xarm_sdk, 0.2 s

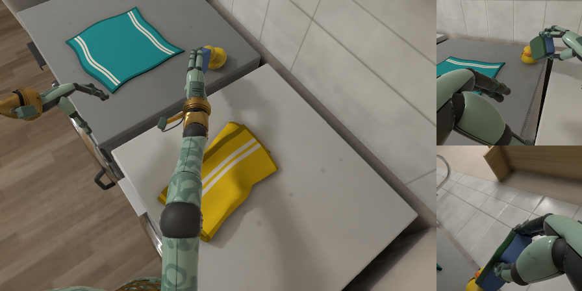R 678 -93 107, 76 18 -62, 63 -1 77, 50, tips 13 34 104, 19 96 101, 3 98 104. L 503 96 140, -4 -68 -73, -100 6 0, 80, tips 13 7 104, 18 -86 105, 3 -85 105. Camera 191 -200 710, 44 2 -90, 15 -99 6
right.set_servo_cartesian([678.0, -92.5, 107.1, 128.8, -6.9, 97.8])
right.set_gripper_position(531)
right.move_thumb(12.9, 34.1, 104.0)
right.move_index(18.5, 95.7, 101.4)
right.move_middle(3.0, 98.4, 104.2)
left.set_servo_cartesian([502.8, 95.6, 139.9, 179.9, -43.0, -93.2])
left.set_gripper_position(847)
left.move_thumb(12.6, 7.4, 104.1)
left.move_index(17.8, -85.6, 105.4)
left.move_middle(3.0, -85.5, 105.0)

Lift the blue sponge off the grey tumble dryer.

right.set_servo_cartesian([658.5, -87.4, 112.8, 131.8, -15.1, 99.7])
right.set_gripper_position(374)
right.move_thumb(13.5, 37.7, 102.8)
right.move_index(18.1, 93.9, 102.4)
right.move_middle(3.3, 97.7, 104.2)
left.set_servo_cartesian([502.3, 95.4, 140.2, 179.9, -42.9, -93.2])
left.set_gripper_position(850)
left.move_thumb(12.6, 7.6, 104.7)
left.move_index(17.7, -86.5, 105.7)
